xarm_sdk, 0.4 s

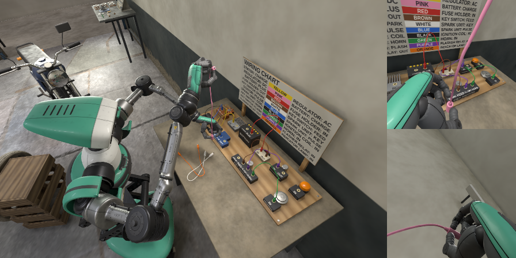R 572 53 621, 91 42 0, -27 58 77, 0, tips 19 36 106, 19 56 107, 6 45 62, -10 43 56, -22 42 51. L 568 83 205, 12 -67 -73, -98 -18 0, 11, tips 18 -28 107, 18 -66 108, 6 -43 74, -10 -40 66, -21 -39 60. Base. Camera 449 -583 984, 2 70 -72, 99 -12 -8
right.set_servo_cartesian([571.5, 52.8, 621.1, 90.3, 39.6, 115.2])
right.set_gripper_position(0)
right.move_thumb(18.9, 35.7, 106.2)
right.move_index(18.7, 56.2, 107.1)
right.move_middle(6.4, 45.3, 62.4)
right.move_ring(-10.0, 42.9, 56.1)
right.move_little(-21.9, 41.8, 50.7)
left.set_servo_cartesian([568.4, 83.1, 204.9, -179.9, -43.0, -79.8])
left.set_gripper_position(99)
left.move_thumb(17.6, -28.4, 106.5)
left.move_index(17.8, -65.9, 108.1)
left.move_middle(6.2, -43.4, 74.5)
left.move_ring(-9.7, -40.2, 66.4)
left.move_little(-21.5, -39.0, 59.5)
base.move(0.0, 0.0, 0.0)

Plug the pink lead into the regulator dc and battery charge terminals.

right.move_thumb(20.7, 51.0, 99.0)
right.move_index(22.8, 38.9, 93.4)
right.move_middle(6.5, 45.3, 62.3)
right.move_ring(-10.1, 43.1, 56.0)
right.move_little(-21.6, 41.8, 50.6)
left.set_servo_cartesian([565.6, 83.7, 205.5, -179.9, -43.0, -79.8])
left.move_thumb(17.6, -28.3, 106.6)
left.move_index(17.8, -66.0, 108.1)
left.move_middle(6.2, -43.4, 74.6)
left.move_ring(-9.7, -40.2, 66.5)
left.move_little(-21.2, -39.4, 59.8)
base.move(-0.1, 0.1, 0.0)
